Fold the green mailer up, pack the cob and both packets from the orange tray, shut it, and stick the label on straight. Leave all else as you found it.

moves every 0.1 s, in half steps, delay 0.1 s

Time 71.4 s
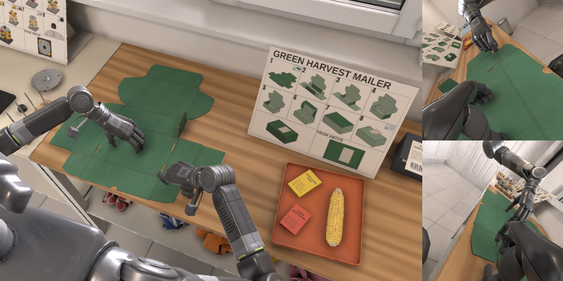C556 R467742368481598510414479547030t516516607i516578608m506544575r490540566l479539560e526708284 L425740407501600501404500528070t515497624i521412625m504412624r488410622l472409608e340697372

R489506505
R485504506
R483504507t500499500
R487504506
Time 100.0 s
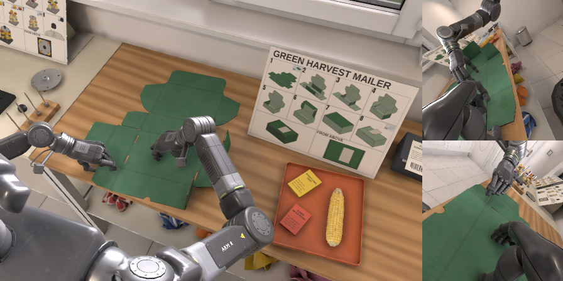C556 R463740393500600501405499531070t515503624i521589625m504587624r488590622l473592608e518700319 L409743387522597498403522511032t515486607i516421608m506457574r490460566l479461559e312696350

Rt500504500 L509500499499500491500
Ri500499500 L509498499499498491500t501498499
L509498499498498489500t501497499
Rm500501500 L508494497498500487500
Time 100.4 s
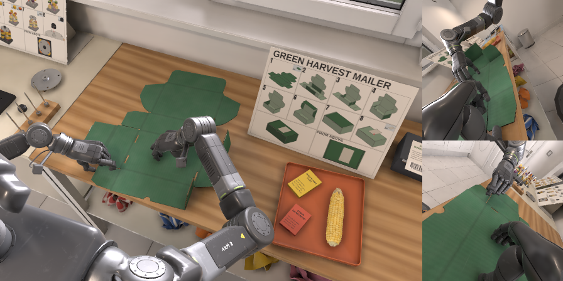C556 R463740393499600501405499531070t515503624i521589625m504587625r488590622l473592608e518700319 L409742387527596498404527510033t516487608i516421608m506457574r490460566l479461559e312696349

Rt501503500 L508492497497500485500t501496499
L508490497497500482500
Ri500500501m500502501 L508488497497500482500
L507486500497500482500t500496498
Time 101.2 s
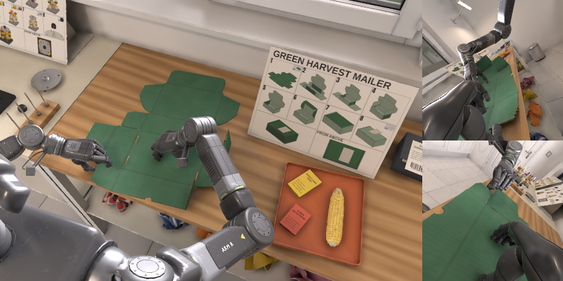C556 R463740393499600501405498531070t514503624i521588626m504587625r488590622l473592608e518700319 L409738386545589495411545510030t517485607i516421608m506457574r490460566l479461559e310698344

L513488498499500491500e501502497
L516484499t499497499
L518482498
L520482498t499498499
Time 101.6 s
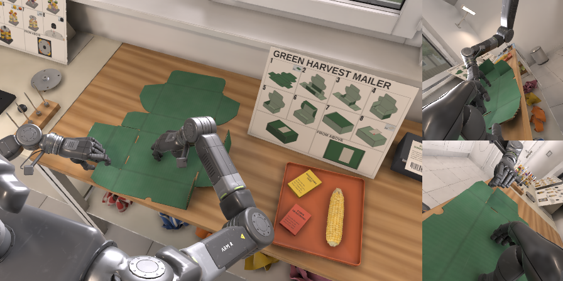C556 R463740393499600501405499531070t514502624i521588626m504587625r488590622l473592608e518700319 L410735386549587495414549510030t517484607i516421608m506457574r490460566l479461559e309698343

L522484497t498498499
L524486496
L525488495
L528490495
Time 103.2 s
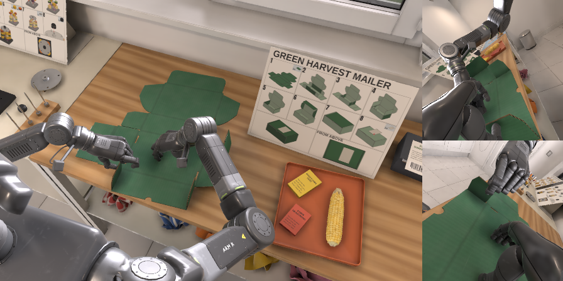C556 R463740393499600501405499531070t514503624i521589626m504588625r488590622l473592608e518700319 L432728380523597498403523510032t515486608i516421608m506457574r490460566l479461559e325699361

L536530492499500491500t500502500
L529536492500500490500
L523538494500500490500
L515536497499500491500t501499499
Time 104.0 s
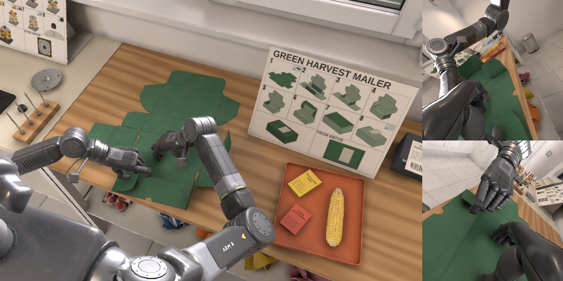C556 R463740393499600501405499531070t514503624i521589626m504588625r488590622l473592608e518700319 L438736377528596497405528510033t516487608i516421608m506457574r490460566l479461559e330706357

L445424526501500526500t500498499
Rt501503500 L441444545499500520500
Rt501506500i500499500m500501500 L443466566499500513500
Rt501507500i500498500 L457486586
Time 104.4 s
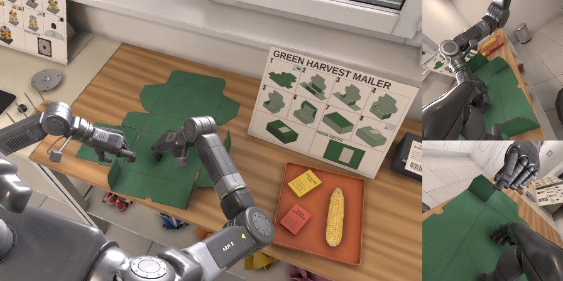C556 R463740393499600501405499531070t514503624i521588626m504588625r488590622l473592608e518700319 L426722385512599499401512511030t516484607i516421608m506457574r490460566l479461559e327696365

Rt501506500 L474500596
Rt501505500i500499500 L487510601
L490516602
Rt501504500 L492522601502500499500
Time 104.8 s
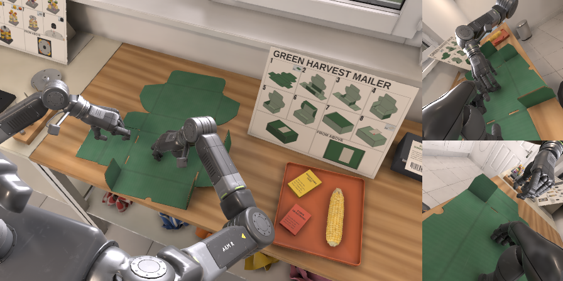C556 R463740393499600501405499531070t514503624i521588625m504588625r488590622l473592608e518700319 L421722405511599498401511511030t516484607i516421608m506457574r490460566l479461559e328692370

Rt501504501 L492526601
Rt501503501i500500501 L496530600501500497500
L501534597501500494500
L505536589501500494500
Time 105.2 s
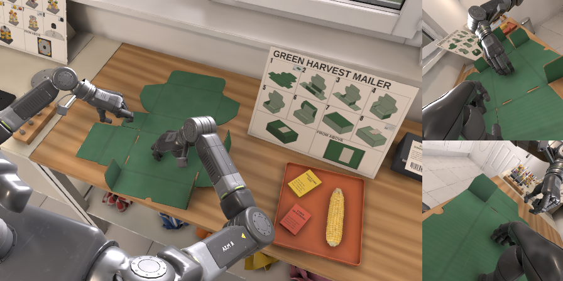C556 R463740393499600501405499531070t514503624i521588625m504588625r488590622l473592608e518700319 L420727423512599498401512511030t516484607i516421608m506457574r490460566l479461559e338691375

Ri500501500 L506534579501498497500
L505522550502498499500
Rt500504500i499500499 L503508518
Ri499500500
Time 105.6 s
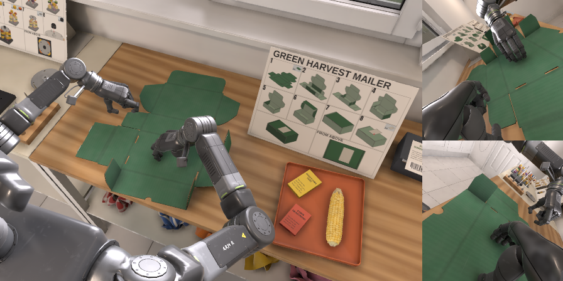C556 R463740394499600501405499531070t515503624i522588625m504588625r488590622l473592608e518700319 L422734439516599498402516511030t516484607i516421608m506457574r490460566l479461559e351689380

hold
L500500500500500500500
Rt501503501 L500500500
L500512500501500497500
L501538497499498491500
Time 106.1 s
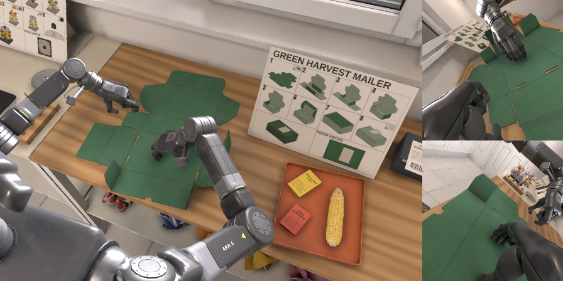C556 R463740393499600501405499531071t514503624i521588625m504588625r488590622l473592608e518700319 L422734439516599498402516511030t516484607i516421608m506457574r490460566l479461559e351690380

L501552497498498489500
L502542499499498491500
Rt501504500 L507524500
L512510499
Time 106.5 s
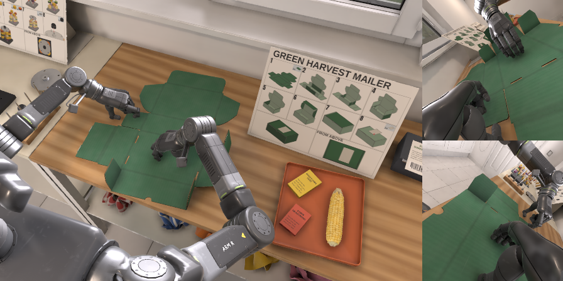C556 R463740393499600501405499531070t515502624i521588625m504588625r488590622l473592608e518700319 L422742438522598498403522510030t516484607i516421608m506457574r490460566l479461559e352693378

L514504500
L515504497t500501500
L514502495
L512502496499500498500
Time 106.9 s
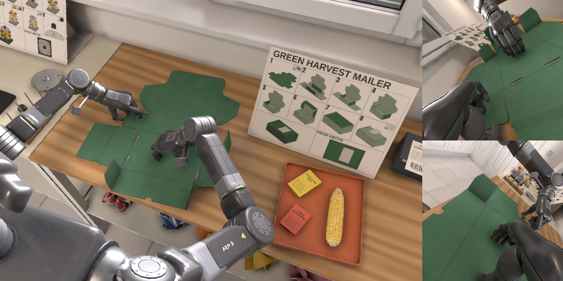C556 R463740393499600501405499531071t514502624i521588625m504588625r488590622l473592608e518700319 L424743438522597498403522509031t516485607i516421608m506457574r490460566l479461559e354694378

Rt501503500 L511502498499500496500
L509500496500500493500
L507500495499502491500t500498500
Ri500501500 L508498497499502491500
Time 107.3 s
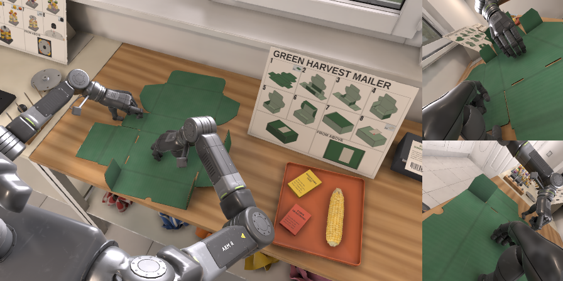C556 R463740393499600501405499531071t514502624i521588625m504588625r488590622l473592608e518700319 L424743438524597498403524509032t516486607i516421608m506457574r490460566l479461559e353694378

L508496497498500489500t501497499
L508492497498500487500
L508490497499500484500
L508488497498500482500t501496498
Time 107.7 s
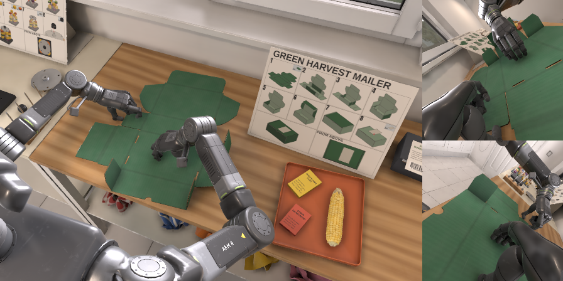C556 R463740394499600501405499531071t515502624i521588625m504588625r488590622l473592608e518700319 L424742438531595497405531509032t515486608i516421608m506457574r490460566l479461559e353695377

L508488497497500482500e495504496
L509488496499500481500t501496498e497504495
L509488496499500484500e501506494
L511488495498500487500
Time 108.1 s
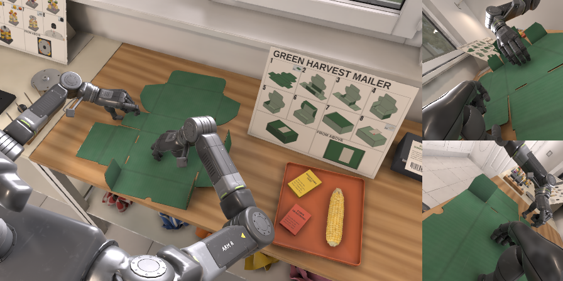C556 R463740394499600501405499531071t515502624i521588625m504588625r488590622l473592608e518700319 L424739438542591496410542509031t515485607i516421608m506457574r490460566l479461559e352696376

L514488495499500491500t502497499
L515488494499500491500
L515486494t502498499
L517484493
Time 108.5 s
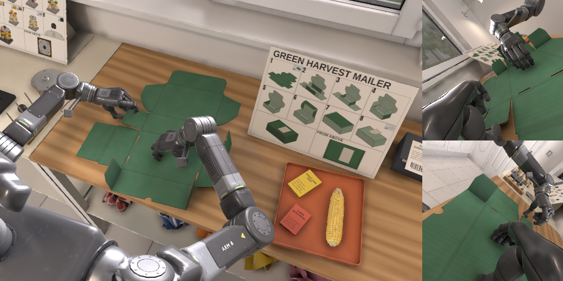C556 R463740394499600501405499531071t515502624i521588625m504587625r488590622l473592608e518699319 L424737438548587496413549508029t515483607i516421608m506457574r490460566l479461559e352697375

L519482492499502498500
L522484492
L523486491t503500500
L525488490
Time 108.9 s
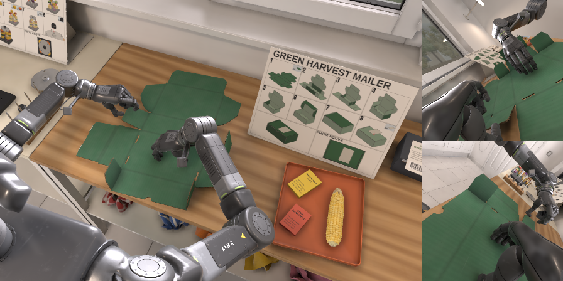C556 R463740394499600501405499531071t515502624i521588625m504587625r488590622l473592608e518699319 L425733438549587496414550509029t515483606i516421608m506457574r490460566l479461559e351696376

L526490489
L529492490498500501500
L534494489499500506500t503501500
L535496488500500510500
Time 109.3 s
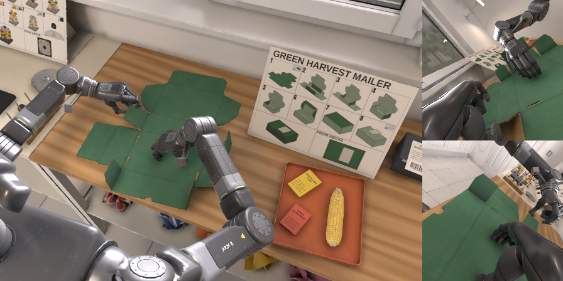C556 R463740393499600501405499531071t515502624i521588625m504587625r488590622l473592608e518699319 L429729437549587496413549509029t515483606i516421608m506457574r490460566l479461559e351696376

L537500487499500513500t503502501
L540502487498502518500
L544506487499502523500t503503501
L549510486500500524500
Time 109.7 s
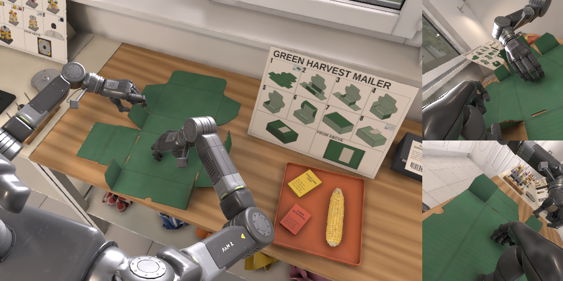C556 R463740393499600501405499531071t515502624i521588625m504588625r488590622l473592608e518700319 L433726436542591497410542508028t515482606i516421608m506457574r490460566l479461559e353694378

L549516486500500522500t503504501
L546522485499500516500
L544530487498500508500
L543538485498500504500t502507502
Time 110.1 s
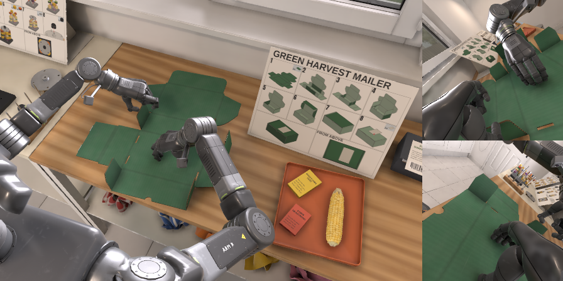C556 R463740393499600501405499531071t515502624i521588625m504588625r488590622l473592608e518700319 L443724433526597498404526509027t516481606i516421608m506457574r490460566l479461559e358690381

L540544487t502509502
L540530492500500493500t500504500
L532530493500500490500t499501500
L523536491499500488500t499499499
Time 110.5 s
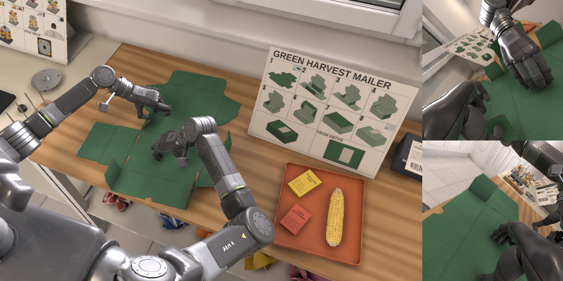C556 R463740393499600501405499531071t515502624i521588625m504588624r488590622l473592608e518700319 L450730431524597497403524509034t518488608i516421608m506457574r490460566l479461559e365693380

L515536494499500491500t498499499
L509534499500500493500t499498499e510510493
L499508503501500502500t499499499
L480460509501500516500t499499499
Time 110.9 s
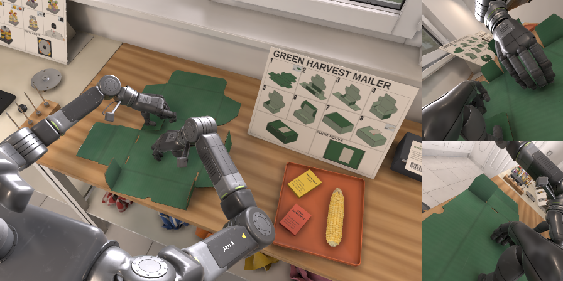C556 R463740393499600501405499531071t515502624i521588625m504588624r488590622l473592608e518699319 L455739429532595497406532509032t517487608i516421608m506457574r490460566l479461559e368696378

L457420512503500525500t499499499
L442412511502500528500
L426430502501498523500
L411456491500496514500
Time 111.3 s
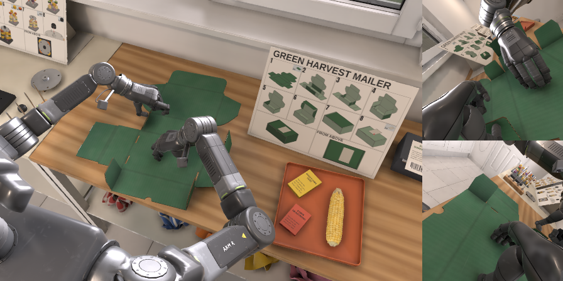C556 R463740393499600501405499531071t515502624i521588625m504588624r488590622l473592608e518699319 L447726431517598499402517510030t516484607i516421608m506457574r490460566l479461559e362689382

L400482479497492507500
L400494467498488501500e392504467
L401500459500488500500
L404506452499490498500
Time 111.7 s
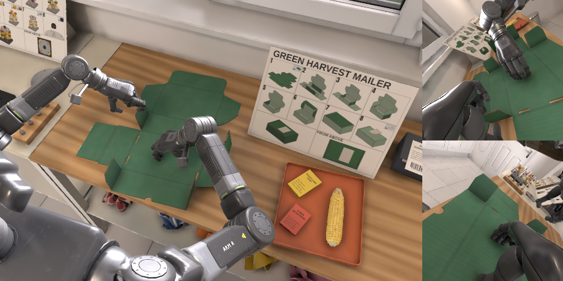C556 R463740393499600501405499531071t515502624i521588625m504588624r488590622l473592608e518700319 L427720428511599500401511504030t516484607i516421608m506457574r490460566l479461559e343687380

L408514452497492499500
L408522452499492498500
L412530454499492496500
L414538453499494496500
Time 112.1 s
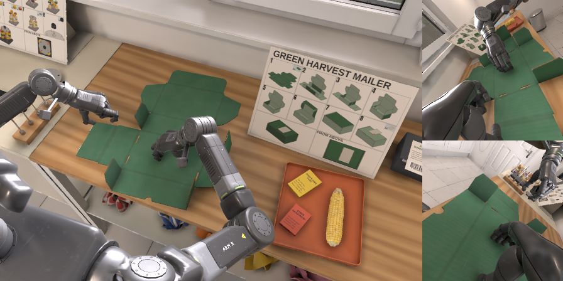C556 R463740393499600501405499531071t515502624i521588625m504588625r488590622l473592608e518700319 L407723418512599501401512497030t516484607i516421608m506457574r490460566l479461559e321687368

L420542451498496497500
L428542452498496497500
L446534464499498496500
L473518482
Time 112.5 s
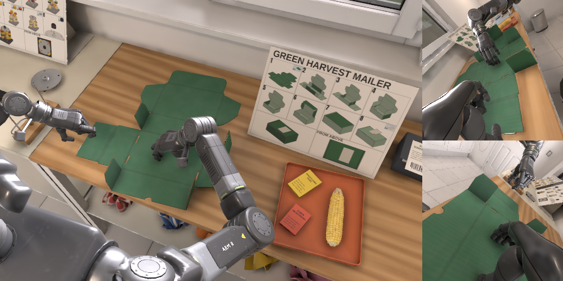C556 R463740393499600501405499531071t515502624i521588625m504588625r488590622l473592608e518700319 L391730409514599501401514493030t516484607i516421608m506457574r490460566l479461559e305682354

hold
hold
hold
hold
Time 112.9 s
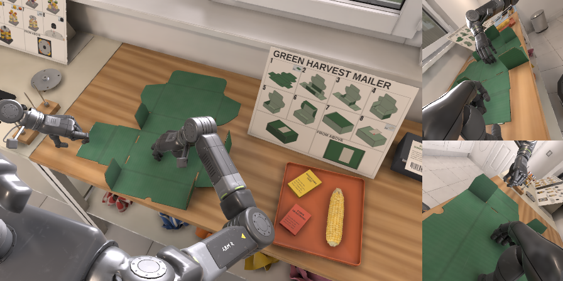C556 R463740393499600501405499531071t515502624i521588625m504588625r488590622l473592608e518700319 L385734406516599502402516493030t516484607i516421608m506457574r490460566l479461559e302681351

L503502501
hold
L503502501
hold
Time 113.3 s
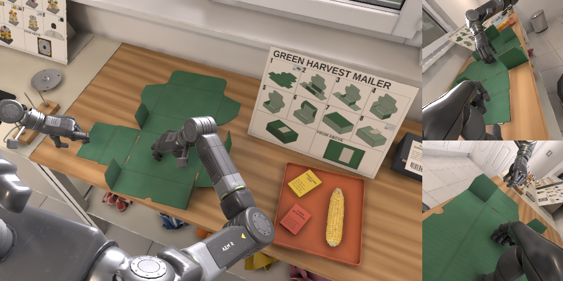C556 R463740393499600501405499531071t515502624i521588625m504588625r488590622l473592608e518700319 L385734406516599501402516493030t516484607i516421608m506457574r490460566l479461559e302681351

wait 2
L505526504499500496500
L509550506500500490500
L509552503500502490500
L510532500501502494500
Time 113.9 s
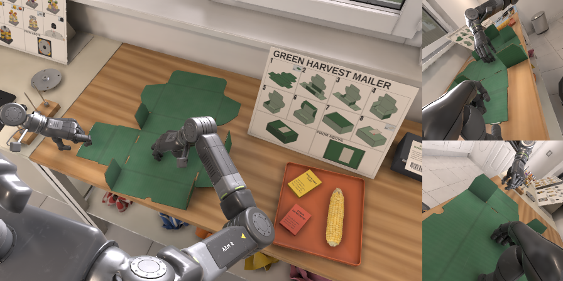C556 R463740393499600501405499531071t515502624i521588625m504588625r488590622l473592608e518700319 L386739406520598501402520493030t516484607i516421608m506457574r490460566l479461559e303684350

L513516498501500497500
L515506497
L518504495t501501500
L520504494
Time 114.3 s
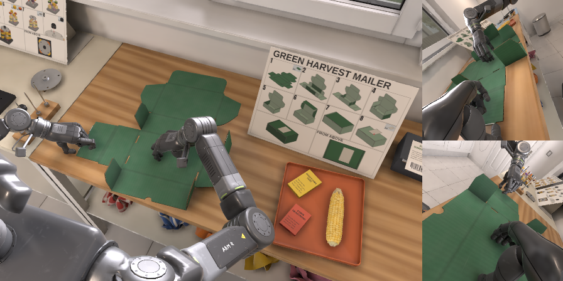C556 R463740393499600501405499531071t515502624i521588625m504588625r488590622l473592608e518700319 L389743406523597502403523493030t515484607i516421608m506457574r490460566l479461559e305688349

L514504495
L511502495499500496500
L509502496500500493500t502499500
L509502496500500493500
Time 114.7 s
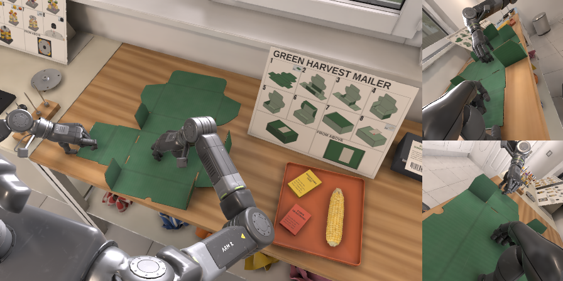C556 R463740393499600501405499531071t515502624i521588625m504587625r488590622l473592608e518700319 L390743405522598502403522493032t514486607i516421608m506457574r490460566l479461559e305688350

L509500496499500491500t503498500
L509500496499500488500e498502494
L511496498500500486500t504498499
L509492496500500486500t504497499
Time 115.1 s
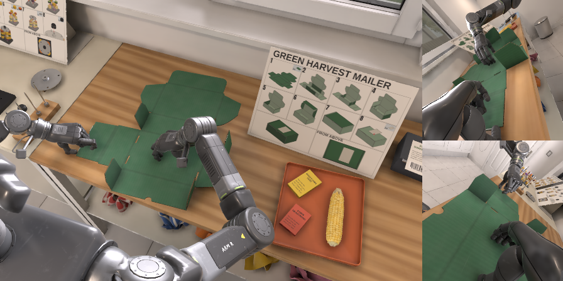C556 R463740393499600501405499531071t515502624i521588625m504587625r488590622l473592608e518700319 L390742405527596502404527494032t514486608i516421608m506457574r490460566l479461559e305688348

L509490496500500483500
L509488496500500483500t504496498
L511486495499500481500
L511486495500500483500t504495498
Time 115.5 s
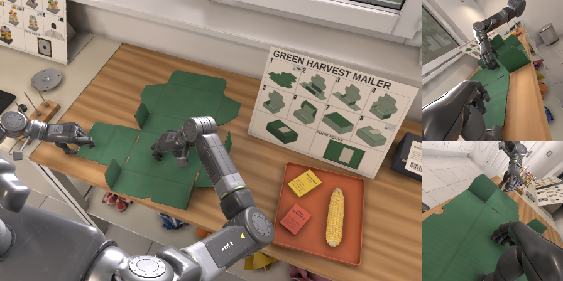C556 R463740393499600501405499531071t515502624i521588625m504587625r488590622l473592608e518700319 L390740405538593503408538494032t515486608i516421608m506457574r490460566l479461559e304689346

L513486494500500486500
L514486495499500488500
L517488496500500490500t503496498
L517488496499498491500
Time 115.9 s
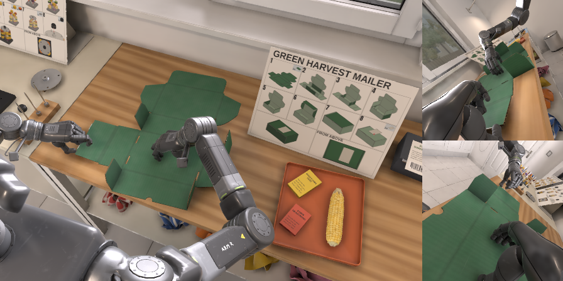C556 R463740393499600501405499531071t515501624i521587625m504587625r488590622l473592608e518700319 L390737405546589504412546495031t516485607i516421608m506457574r490460566l479461559e304691344

L520484494t502496498
L514480500t499501500
L510478500t498503501
L512482499t498503501
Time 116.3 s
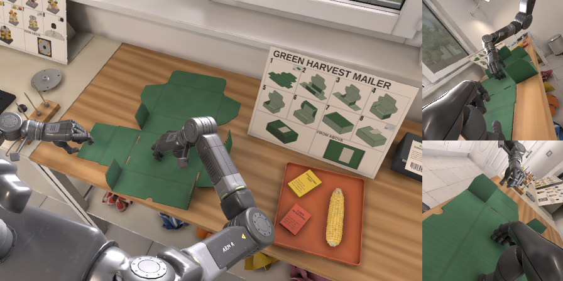C556 R463740393499600501405499531070t515502624i521588625m504588625r488590622l473592608e518700319 L393735404550587503413550494027t519481606i516421608m506457574r490460566l479461559e304691343

L513484498t498502501
L515482497
L518482497
L519482496499500503500
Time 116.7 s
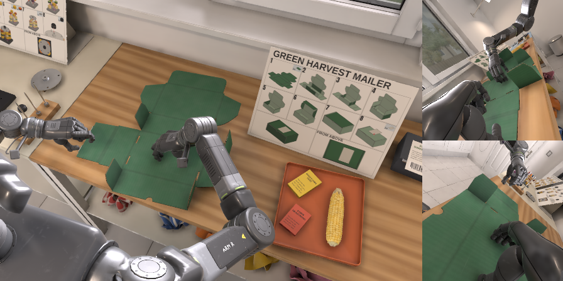C556 R463740393499600501405499531070t515502624i521588625m504587625r488590622l473592608e518700319 L395730403550587503413550494030t516484607i516421608m506457574r490460566l479461559e303690344

L524484496498502508500
L527486496499502513500
L531488496498500518500
L535488495499500523500
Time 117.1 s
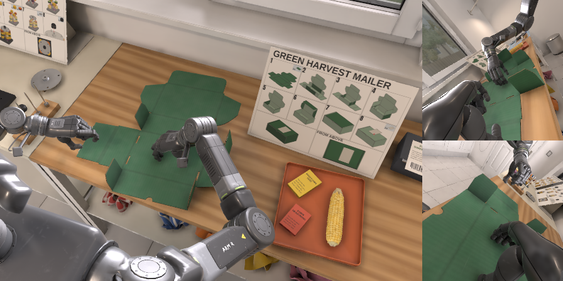C556 R463740393499600501405499531070t515502624i521587625m504587625r488590622l473592608e518700319 L399727402546589503412546494030t516484607i516421608m506457574r490460566l479461559e304688347

L541490493499500523500e517484542
L543492492498500521500
L545496491498498518500
L546502490499498513500
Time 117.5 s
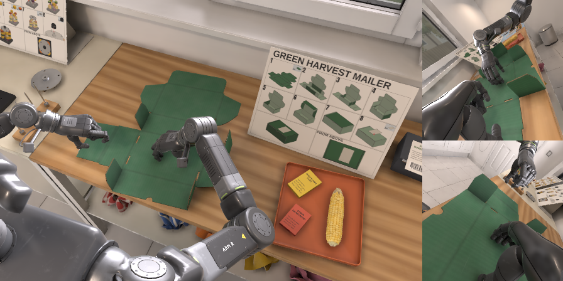C556 R463740393499600501405499531070t515502624i521587625m504587625r488590622l473592608e518699319 L406725400532595502405532494030t516484607i516421608m506457574r490460566l479461559e307685355

L549510490499500506500
L549518490
L545526491501500497500
L538532491502500492500
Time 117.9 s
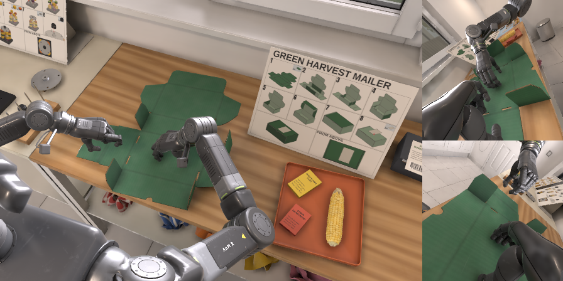C556 R463740393499600501405499531070t515502624i521587625m504587625r488590622l473592608e518699319 L417727397524597501403524493030t516484607i516421608m506457574r490460566l479461559e314689360

L530538491500500490500
L519532496
L487492506498500508500
L455446519499500523500
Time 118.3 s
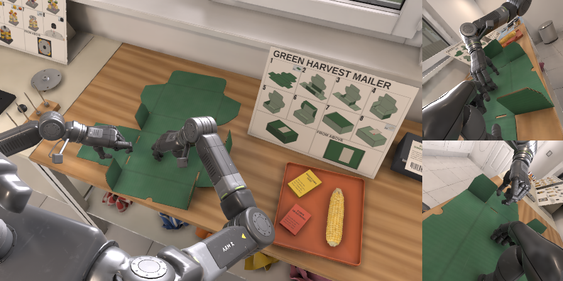C556 R463740393499600501405499531070t515502624i521587625m504587625r488590622l473592608e518699319 L423734395529596502405529493030t516484607i516421608m506457574r490460566l479461559e318695359

L446424520499500527500
L456430513497500524500
L476458507497500514500
L491482504499500506500
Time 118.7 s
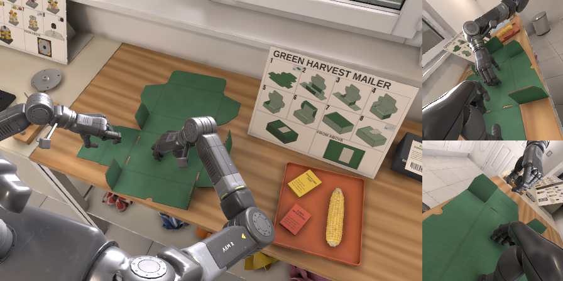C556 R463740393499600501405499531070t515502624i521587625m504587625r488590622l473592608e518699319 L414723398515599502401515493030t516484607i516421608m506457574r490460566l479461559e315686364

hold
hold
L466516514
L429532527499500498500
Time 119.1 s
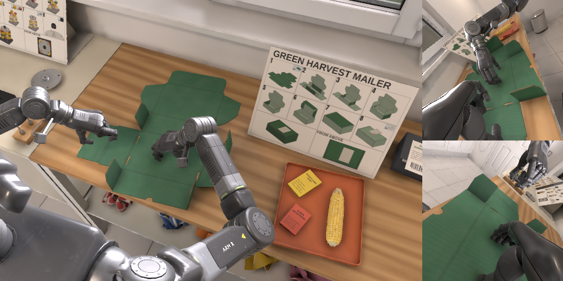C556 R463740393499600501405499531070t515502624i521587625m504587625r488590622l473592608e518699319 L412720399511599501401511493030t516484607i516421608m506457574r490460566l479461559e315684364

L412544534501498497500
L419548534501498494500
L432556532501500494500
L448560531501500494500
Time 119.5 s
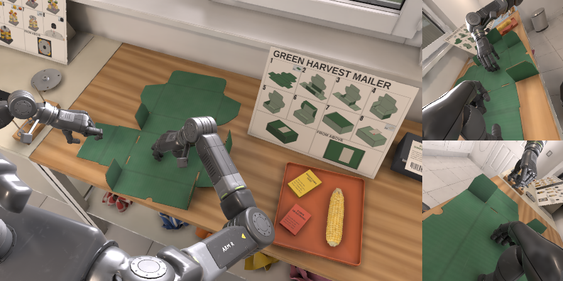C556 R463740393499600501405499531070t515502624i521587625m504587625r488590622l473592608e518699319 L396728405513599501401513492030t516484607i516421608m506457574r490460566l479461559e306681357

L470560520502500492500
L490552510502500489500
L498540501500500490500
L504528499
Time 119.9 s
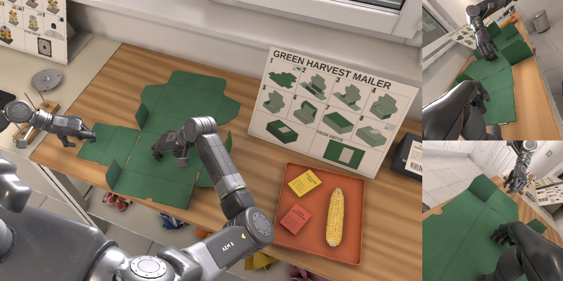C556 R463740393499600501405499531070t515502624i521587625m504587625r488590622l473592608e518699319 L389739410519598502402519493030t516484607i516421608m506457574r490460566l479461559e306685353

L510514500501500497500
L514504500
L518504497
L521504495
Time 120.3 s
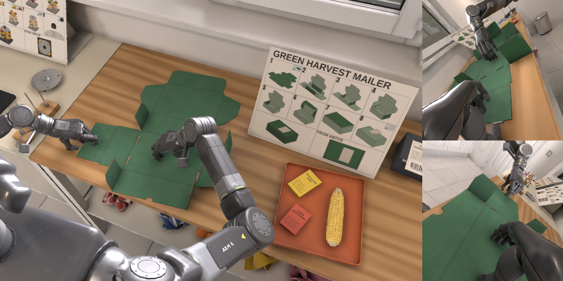C556 R463740393499600501405499531070t515502624i521587625m504587625r488590622l473592608e518699319 L390743410523597502403523493030t515484607i516421608m506457574r490460566l479461559e307687353

hold
hold
hold
L513504498498500497500t502498499
L513502498498500494500
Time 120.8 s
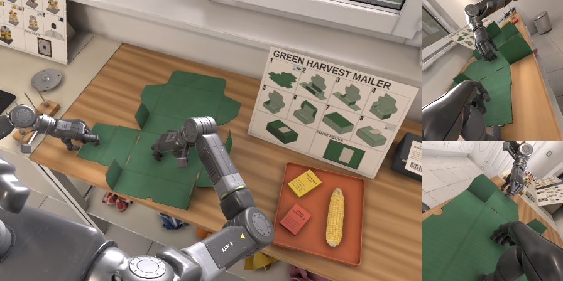C556 R463740393499600501405499531070t515501624i521587625m504587625r488590622l473592608e518699319 L391743409522598503403522493032t515486608i516421608m506457574r490460566l479461559e307687353

L511500498500500493500t502497499
L511498498499500491500
L512496496500500490500t503496499e497500495
L512494496499500488500t503496498
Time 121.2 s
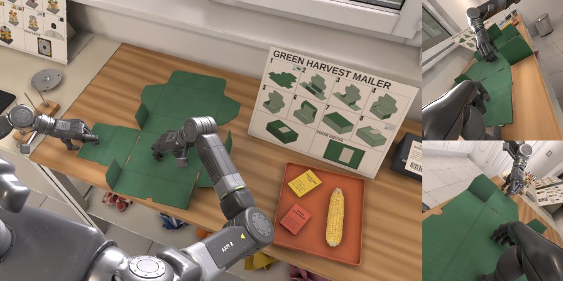C556 R463740393499600501405499531070t515501624i521587625m504587625r488590622l473592608e518700319 L391742409525597502404526493032t515486608i516421608m506457574r490460566l479461559e307688352

L512494496499500488500t503495498
L512492496500500486500
L511490495499500484500
L512488496500500483500t503495497
